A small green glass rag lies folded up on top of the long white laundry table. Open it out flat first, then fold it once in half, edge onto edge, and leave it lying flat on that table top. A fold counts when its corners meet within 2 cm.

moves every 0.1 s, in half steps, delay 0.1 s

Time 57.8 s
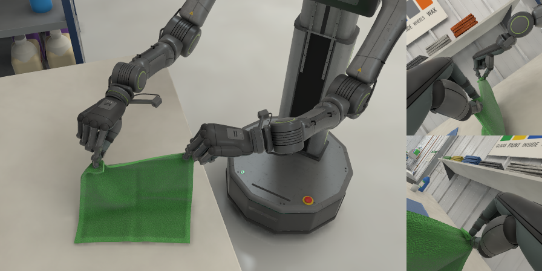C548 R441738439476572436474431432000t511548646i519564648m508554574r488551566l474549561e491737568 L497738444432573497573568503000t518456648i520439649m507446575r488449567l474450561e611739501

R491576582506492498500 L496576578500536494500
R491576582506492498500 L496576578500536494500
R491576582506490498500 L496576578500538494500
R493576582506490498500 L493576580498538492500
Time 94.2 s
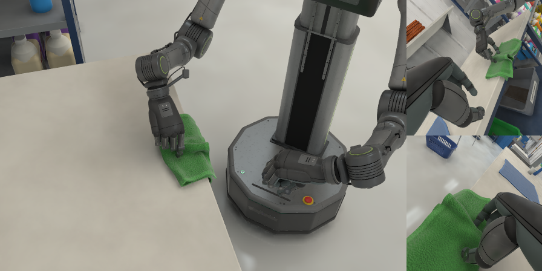C548 R484778487500600500535500406032t518522648i518592649m507552587r488549577l474546570e501752584 L551748428462592501582534453014t518466648i518422649m508448588r488452578l475453571e638729476

R438500484498508500500r500499501
R438502484498506500500
R438500484498506500500
R438500486500506502500
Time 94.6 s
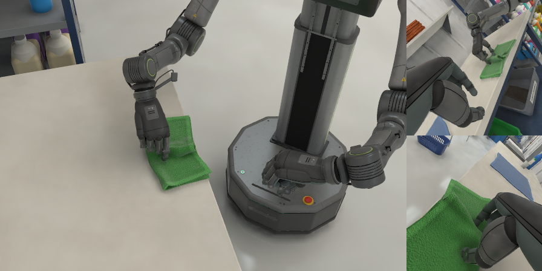C548 R474778484500600500530500405032t518522648i518592649m507552587r488548578l474546570e494748582 L551748428462592501582534453014t518466648i518422649m508448588r488452578l475453571e638729476

R438500486500506502500
R440500486500506502500
R454500489
R472500493
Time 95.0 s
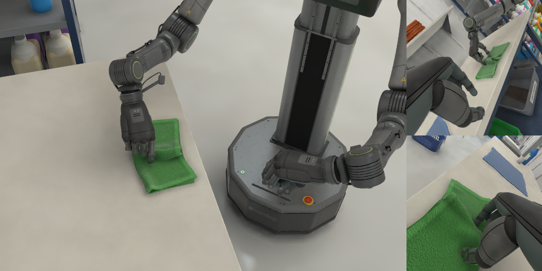C548 R465778481500600500527500404032t518522648i518592649m507552587r488548578l474547570e488743580 L551748428462592501582534453014t518466648i518422649m508448588r488452578l475453571e638729476

hold
hold
hold
R502494502
R502478502
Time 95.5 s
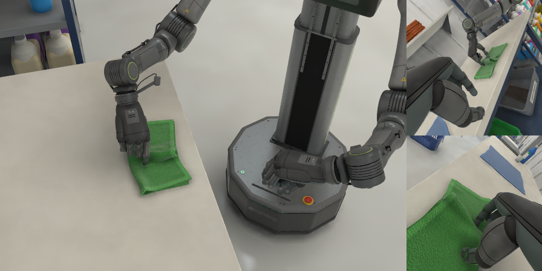C548 R462777480499600500527500404032t518522648i518592649m507552587r488548578l474547570e486741579 L551748428462592501582534453014t518466648i518422649m508448588r488452578l475453571e638729476

R500462502
R500464502
Rt500496500i500501500m500500501r500500501l501500501
Rt500493500i500504500
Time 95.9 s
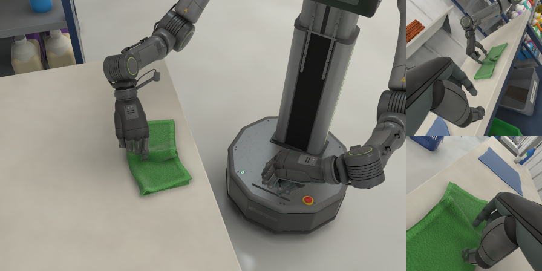C548 R462773480499600500527500404032t518522648i517592649m507552587r488548578l474546570e485740579 L551748428462593501582534453014t518466648i518422649m508448588r488452578l475453571e638729476

Rt500490500i500507500
Rt500491500i500508500
hold
hold
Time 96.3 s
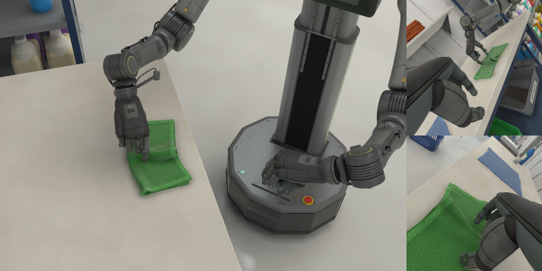C548 R462773480499600500527500404046t518512648i517600649m507552588r489548579l475546571e485740579 L551748428462593501582534453014t518466648i518422649m508448588r488452578l475453571e638729476

hold
R502488504t500506500i500495500 L479504515494502496500t500495500i500503500
R504478506t500510500i500492500 L457510529488506494500i500505500
R508472514498502498500t500512500i500489500 L433516542482512491500
R509472522t500511500i500489500 L418522549478514491500t501494498i501506498m500500499
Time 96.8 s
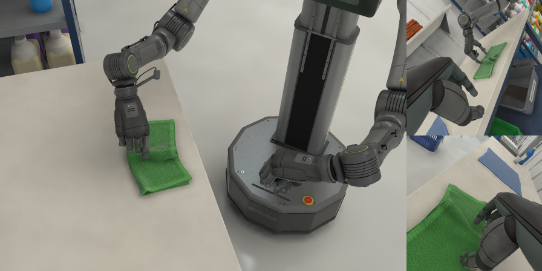C548 R462771481499600500527500404041t517516648i517596649m507552588r489548579l475546571e485740579 L548749429464593500582532452009t518463648i518424649m508448588r488452578l475453571e635729477

R513478532t500510500i500489500 L410526553476516491500t500499500i500501500m499500500
R517484539500502500500t500509500i500489500 L408530553478516493500t500501500
R523490543t500509500i500489500 L408530551478516495500
R525494545500502500500t501510500i501490500 L410530549480516497500
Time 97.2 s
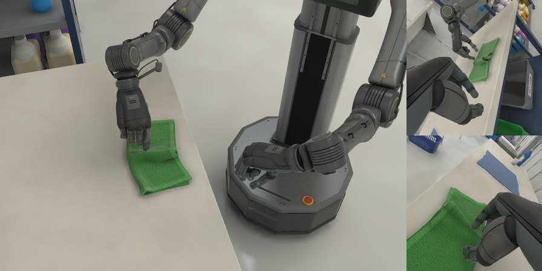C548 R464768485500600499526499403021t517529648i518583649m507552588r488548579l475546571e484741583 L534754437468594491578521442005t518460648i518427649m507448588r488452578l475453571e622730483

R527496547t501503499i501497499r500500499l500500499 L410532549480516497500
R527496547502504498500t501511497i502488497m500500497r500501497l500500497 L410532549480516499500
R527496547t500501500i500499500m500500501r499500500l499500500 L410532549480516499500
R525498545t499500501i499501501m500500501r500500501l500500501 L414532547482516499500
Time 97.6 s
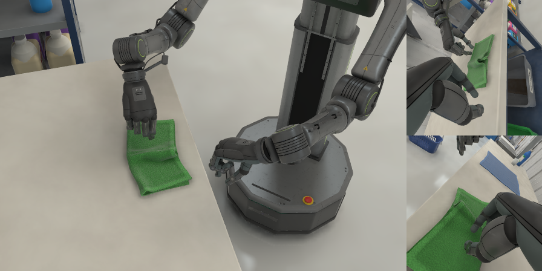C548 R468767492500600499524499403006t518538647i519572648m507552587r489548578l475547570e486745590 L518759444468593483573513433006t518461648i518427649m507448588r488452578l475453571e609729490

R525504543500502500500t500500501i500501500m500500501r500500501 L421532545482514501500
R527510539500504500500t501513496i502487496m500500497r500501497l501501498 L427534542484514501500
R527516535500504500500t501500500i499502501m499500500r500500501l501500500 L435536538486512504500
R529520533500504500500t500505499i500498500m500500499r500500499l500500499 L441536534486510504500
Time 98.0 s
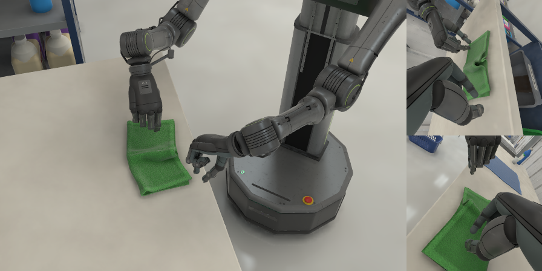C548 R471768499500600499522499403000t518543647i520568647m508552587r488548577l475547570e487749596 L504765451467591477567505426006t518461648i518427649m507448588r488452578l475453571e599726496

R527522529500504500500t499493502i498507502m500500502r500500502l500499501 L447534530488510504500
R525522527500504500500i499504501r500500501l500500501 L455532527490508504500
R517514519 L469520519492506502500
hold
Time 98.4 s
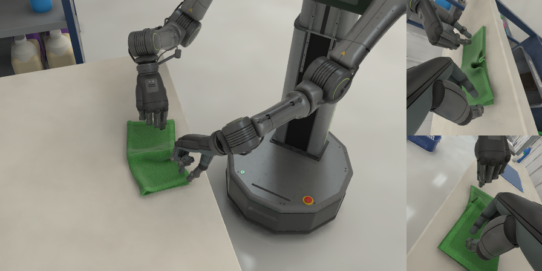C548 R475771504500600499520499402003t518541647i519571649m507552588r488548578l475546571e492753601 L494771456464589473562501422006t518461648i518427649m507448588r488452578l475453571e592722499

hold
hold
hold
hold
L504496502
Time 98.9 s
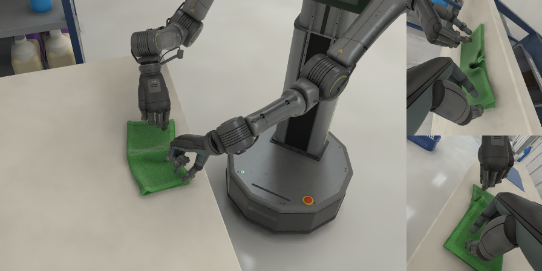C548 R476773506500600499519499402005t518539648i518572649m507552589r488548579l475547571e493754603 L492773457463589471561499421006t518461648i518427649m507448588r488452578l475453571e590721500

R504496500 L506494502
hold
hold
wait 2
R502508500 L504508500500500502500
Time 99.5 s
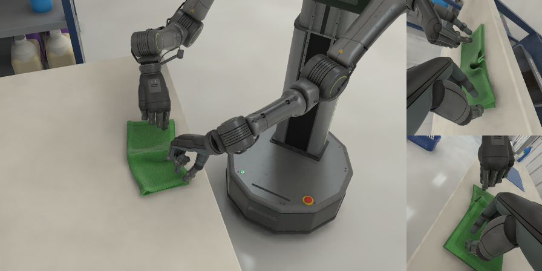C548 R476773506500600499519499402005t518539648i518572649m507552589r488548579l475547571e493754603 L492773457463589471561500421006t518461648i518427649m507448588r488452578l475453571e591721500

R502524502502500500500 L504524500
R502532502 L504532500
R502526502 L502524500
R502514500
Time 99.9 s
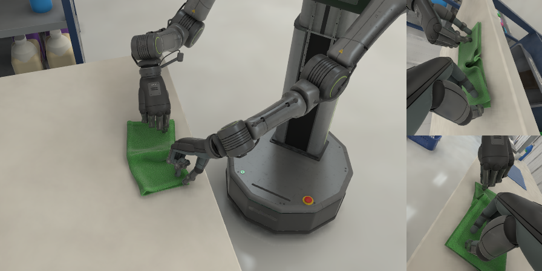C548 R476776506501600500519500402005t518539648i518572649m507552589r488548579l475547571e494755603 L492777457463588471561500421006t518461648i518427649m507448588r488452578l475453571e591721500

R502506500 L502502502
L502502502
L502500502
R502500502 L504498496
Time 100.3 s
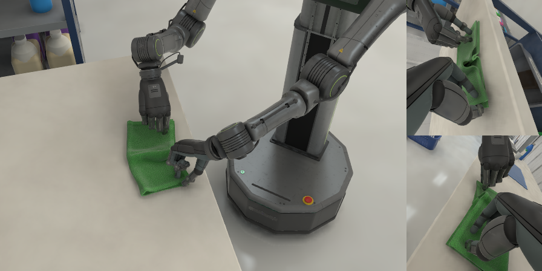C548 R476777506500600500519500402005t518539648i518572649m507552589r488548579l475547571e495755603 L492778457463588471561500421006t518461648i518427649m507448588r488452578l475453571e590721500

R502500502500496500500i500501501 L506498488
R502500502500494500500 L509498480500498500500
R502500500500492500500 L511498476500496500500i500501500
R504500500500492500500t500499501 L511498474
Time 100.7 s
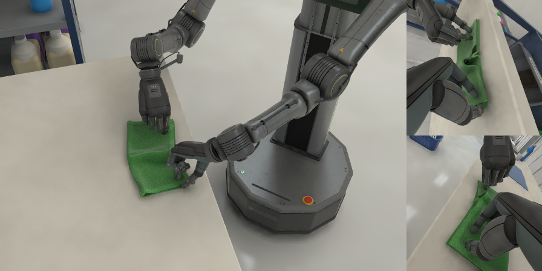C548 R476777506500600500521500402005t518539648i519572650m507552588r488548579l475547571e494755603 L492778455463588471561500421006t518461648i518427649m507448588r488452578l475453571e590719498

R504502500500492500500i499502500 L511496474500496502500
R504500502500492500500 L511496472500496500500
R502500502500492500500 L513496474500496500500
R502500502500492500500 L511494474500496500500
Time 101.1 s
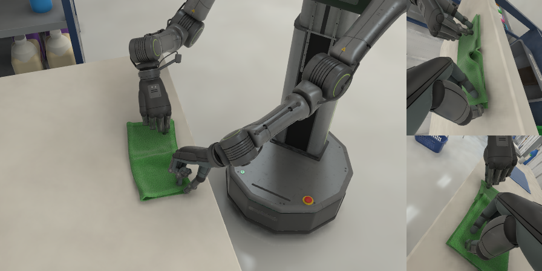C548 R476777506500600500526500403005t518539648i518572649m507552589r488548579l475547571e494754603 L493778450463588471563500422006t518461648i518428649m507448588r488452578l475453571e591716495

R502502502500492500500 L511494476500496500500
R502500502500492500500 L511494474500496500500
R502500500500492500500i500502500 L513496474500496500500
R502500500502492500500t500498500 L511494478
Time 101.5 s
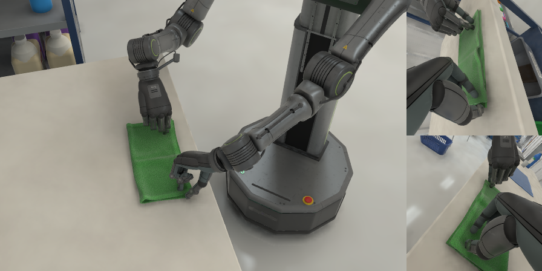C548 R476777506500600500530500405005t518539648i518572649m507552589r488548579l475547571e493754602 L494777445464588470565501424006t518461648i518427649m507448588r488452578l475453571e590712492

hold
Ri499502501
L506496502498498500500
hold
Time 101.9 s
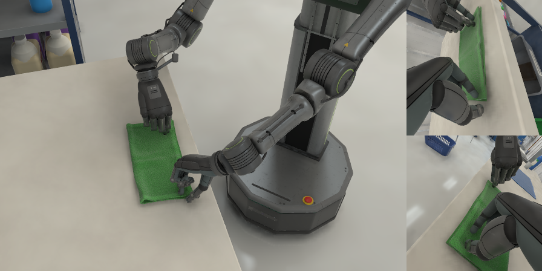C548 R476777505501600501533500406005t518539648i518572649m507552589r488548579l475547571e492753602 L495777443464588470566501424006t518461648i518427649m507448588r488452578l475453571e590708490

hold
hold
R502476504500502502500t499497500i499504500 L510472502502498500500t500501500i499499499
R502448506498506502500t500492500i499508500 L518446501504496498500t500505500i499495499
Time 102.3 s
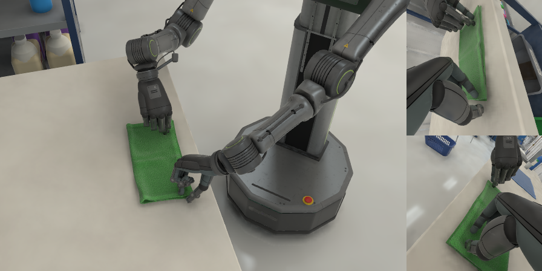C548 R476777506501600501533500406005t518539648i518573649m507552588r488548579l475547571e492753602 L495777443465588469566500425006t518461648i518427649m507448588r488452578l475453571e590709490

R503422516498510502500t500488500i499512499 L534424495508492496500t500508500i499490500
R503408528498514502500t500490500i500510500 L550414492510488496500t500510500i499488501
R503410546500520500500t500491500i500509500 L571416480516484497500t500511500i500489501m500501500
R500416562500524500500t500492500i500508500 L589420473520482497500t500511500i500490500
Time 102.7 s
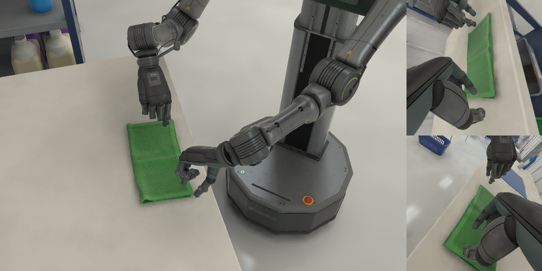C548 R476765508499600499527500404023t518527648i518585649m507552589r488548579l475547571e489752603 L500766441468590471570502428021t518471648i518417649m507448589r488452578l475453571e595716491

R500422572500528500500t500490500i500509500 L601426467522482497500t500511500i500489500
R500424576500530500500t500489500i500510500 L607430465524482499500t500511500i500489500
R502424578502530500500t500489500i500510500 L609430463524482499500t500511500i500489500
R502426576502528498500t500490500i500510500 L607432465524482501500t500510500i500491500
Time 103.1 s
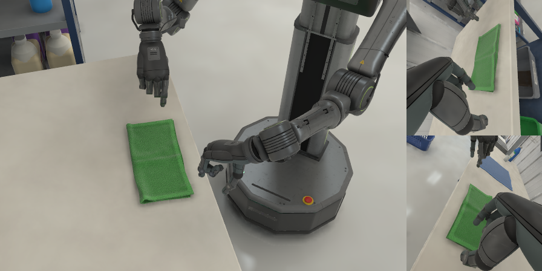C548 R476753520499600499511499401042t518515648i518597649m507552588r488548579l475547571e481748612 L516754436471593479577509437041t518485648i518403649m507448589r488452578l475453571e605721486

R500434568502526498500 L595438469522484501500
R500446556500522500500i500503500 L579450475518486501500
R501466536 L551468484512492500500
hold
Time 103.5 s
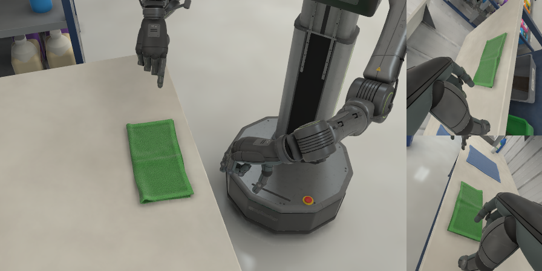C548 R476742531499600499497499400053t518507648i518605649m507552588r488548579l475547571e472741622 L530744432472595487582517446053t518493648i518396649m507448589r488452578l475453571e617723480

hold
hold
hold
hold
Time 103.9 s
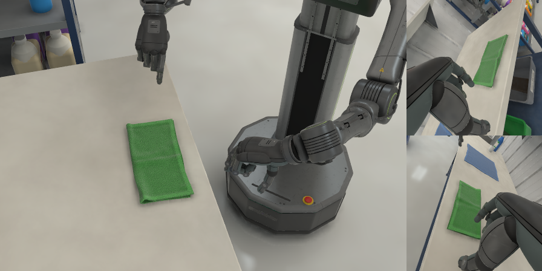C548 R475741532499600499495499400053t518507648i518605649m507552588r488548579l475547571e470739624 L532743431473596489583517446053t518493648i518396649m507448589r488452578l475453571e619722478

hold
hold
L504498500
hold
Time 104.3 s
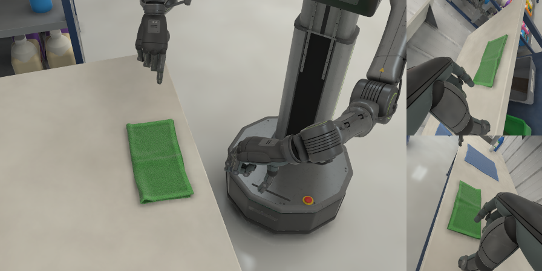C548 R475741532499600499495499400053t518507648i518605649m507552588r488548579l475547571e470739624 L532743431473596489583517446053t518493648i518396649m507448589r488452578l475453571e619722478

hold
hold
hold
hold
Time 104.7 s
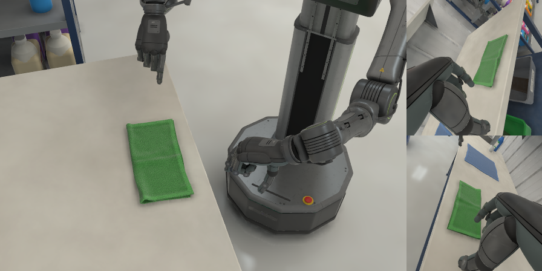C548 R475741532499600499495499400053t518507648i518605649m507552588r488548579l475547571e470739624 L532743431473596489583517446053t518493648i518396649m507448589r488452578l475453571e619722478

done
